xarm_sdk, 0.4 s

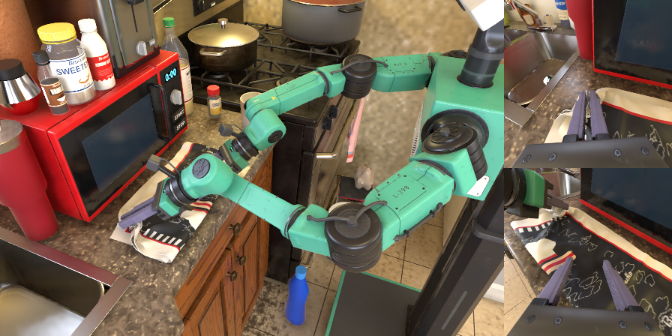R 598 261 17, 61 55 -57, 67 -74 0, 59. L 669 441 37, 76 36 -55, 43 -90 0, 7. Camera 202 842 622, 31 -72 -62, -92 -39 0
right.set_servo_cartesian([598.0, 261.1, 17.1, 179.7, -55.0, 42.5])
right.set_gripper_position(627)
left.set_servo_cartesian([669.0, 441.2, 37.0, 179.6, -56.8, 25.7])
left.set_gripper_position(72)

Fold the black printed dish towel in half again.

right.set_servo_cartesian([598.3, 261.3, 16.1, 179.6, -54.8, 42.5])
left.set_servo_cartesian([668.8, 441.8, 20.2, 179.6, -55.4, 28.3])
left.set_gripper_position(69)
